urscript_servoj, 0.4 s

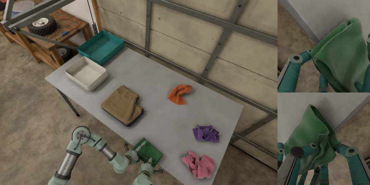R joints 111 25 -115 123 -147 77 76, 537 -54 838, 62 14 -78, -76 -16 -63, 17, tips 0 -17 150, 13 10 146, -14 9 147. L joints 109 19 -121 118 -149 77 85, 550 51 805, 62 -7 -78, 77 -9 63, 71, tips 0 100 137, 13 -8 146, -13 -8 146. Torso joints 197. Base. Camera 338 -113 1959, 45 33 -83, 59 -81 0
servoj([1.9290, 0.4311, -2.0148, 2.1383, -2.5713, 1.3453, 1.3331]) # right
rq_move(224) # right
set_thumb([0.000, -0.017, 0.150]) # right
set_index([0.013, 0.010, 0.146]) # right
set_middle([-0.014, 0.009, 0.147]) # right
servoj([1.9103, 0.3324, -2.1120, 2.0605, -2.6061, 1.3396, 1.4833]) # left
rq_move(127) # left
set_thumb([0.000, 0.100, 0.137]) # left
set_index([0.013, -0.008, 0.146]) # left
set_middle([-0.013, -0.008, 0.146]) # left
set_torso([0.197])
set_base([0.000, 0.000, 0.0000])

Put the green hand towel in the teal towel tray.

servoj([1.9254, 0.4304, -2.0168, 2.1377, -2.5757, 1.3446, 1.3351]) # right
rq_move(251) # right
set_thumb([0.000, -0.009, 0.147]) # right
set_index([0.014, 0.008, 0.147]) # right
set_middle([-0.014, 0.008, 0.147]) # right
servoj([1.9503, 0.3342, -2.1120, 2.0761, -2.5683, 1.3328, 1.4838]) # left
rq_move(128) # left
set_thumb([0.000, 0.101, 0.137]) # left
set_torso([0.198])
